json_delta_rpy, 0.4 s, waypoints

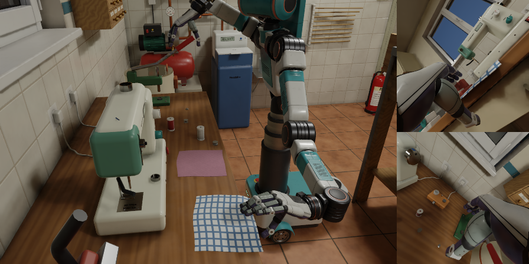R 471 90 322, 0 0 -100, 100 0 0, 93, tips 15 -10 122, 21 103 119, 4 105 123, -13 105 119, -28 101 98. L 336 781 5, 83 21 -52, -53 3 -85, 93, tips 15 10 122, 21 -103 119, 4 -105 123, -13 -106 119, -28 -102 98. Camera 518 1350 574, -7 -88 -46, -100 9 -3

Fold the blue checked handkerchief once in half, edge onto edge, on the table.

{"right": {"position": {"x": 0.2, "y": 0.3, "z": 0.0}}, "left": {"position": {"x": 2.7, "y": -0.1, "z": 6.2}, "rotation": {"roll": -0.2, "pitch": -4.1, "yaw": 0.1}, "thumb": {"thumb_x": 0.0, "thumb_y": -0.4, "thumb_z": 0.1}, "index": {"index_x": -0.1, "index_y": -0.1, "index_z": 0.0}, "middle": {"middle_x": 0.0, "middle_y": 0.1, "middle_z": 0.0}}}
